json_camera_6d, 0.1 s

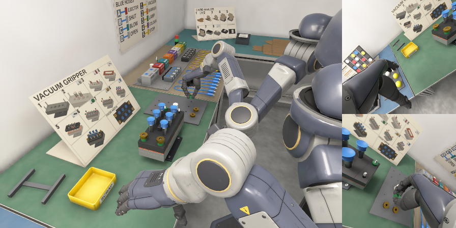R 86 -84 952, 0 82 57, -90 -25 35, 4, tips 15 34 124, 24 52 125, 6 55 125, -10 41 60, -21 40 55. L -32 195 439, 0 82 58, 92 23 -32, 96, tips 15 12 123, 21 -106 124, 4 -106 125, -13 -107 122, -28 -104 102. Base. Camera 1411, 0 -82 -57
{"right": {"position": [0.086, -0.084, 0.952], "rotation": [-0.436, 0.514, -0.739, -0.900, -0.253, 0.355], "gripper": 0.004, "thumb": [0.015, 0.034, 0.124], "index": [0.024, 0.052, 0.125], "middle": [0.006, 0.055, 0.125], "ring": [-0.010, 0.041, 0.060], "little": [-0.021, 0.040, 0.055]}, "left": {"position": [-0.032, 0.195, 0.439], "rotation": [0.395, -0.529, 0.751, 0.919, 0.228, -0.323], "gripper": 0.096, "thumb": [0.015, 0.012, 0.123], "index": [0.021, -0.106, 0.124], "middle": [0.004, -0.106, 0.125], "ring": [-0.013, -0.107, 0.122], "little": [-0.028, -0.104, 0.102]}, "base": [0.000, 0.000, 0.000]}

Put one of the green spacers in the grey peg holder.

{"right": {"position": [0.101, -0.094, 0.978], "rotation": [-0.412, 0.521, -0.747, -0.911, -0.239, 0.336], "gripper": 0.000, "thumb": [0.017, 0.038, 0.123], "index": [0.023, 0.049, 0.124], "middle": [0.006, 0.054, 0.124], "ring": [-0.010, 0.041, 0.060], "little": [-0.021, 0.040, 0.055]}, "left": {"position": [-0.031, 0.195, 0.439], "rotation": [0.395, -0.528, 0.751, 0.919, 0.227, -0.323], "gripper": 0.096, "thumb": [0.015, 0.012, 0.123], "index": [0.021, -0.106, 0.124], "middle": [0.004, -0.106, 0.125], "ring": [-0.013, -0.107, 0.122], "little": [-0.028, -0.104, 0.102]}, "base": [0.000, 0.000, 0.000]}
